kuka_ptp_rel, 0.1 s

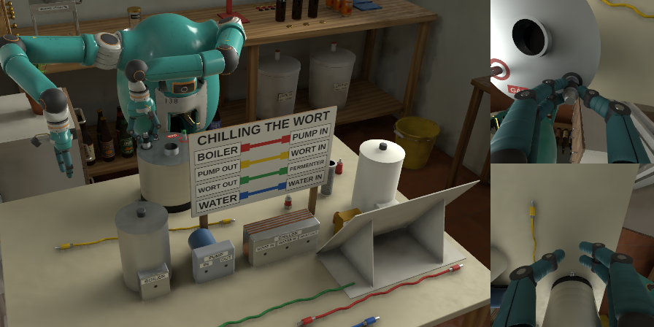R joints 79 99 -79 105 -78 77 18, 391 -453 973, 0 0 -100, -100 -9 0, 21, tips 0 -20 146, 12 19 147, -12 18 146. L joints 107 1 -69 69 -87 94 7, 344 -196 1005, -1 3 -100, 13 -99 -3, 11, tips 0 15 145, 12 -14 146, -12 -12 146. Torso joints 485. Base. Camera 1815 -510 1877, -76 35 -55, 40 91 2

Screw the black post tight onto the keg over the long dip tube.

R: GRIP(21.2)
L: PTP_REL {A1 0.01, A2 0.06, A3 -0.03, A4 0.38, A5 -0.22, A6 -0.10, A7 -10.58}
L: GRIP(0.0)
